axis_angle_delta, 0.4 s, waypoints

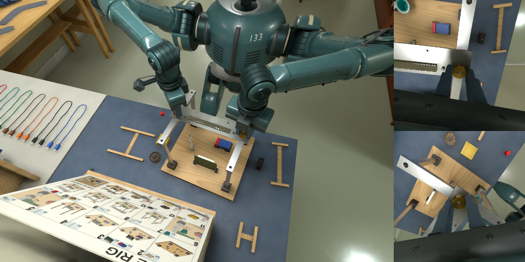R 420 -120 260, 0 0 -100, -75 -66 0, 24. L 442 103 260, 0 0 -100, 20 98 0, 24. Base. Camera 775 105 805, -47 -22 -86, -32 94 -6

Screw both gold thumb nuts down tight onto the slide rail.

right position: 0.0 0.0 0.0; rotation: 0.00 0.00 -1.00 19.3; gripper: 0.0
left position: 0.0 0.0 0.0; rotation: 0.09 -0.37 0.92 0.1; gripper: 0.0
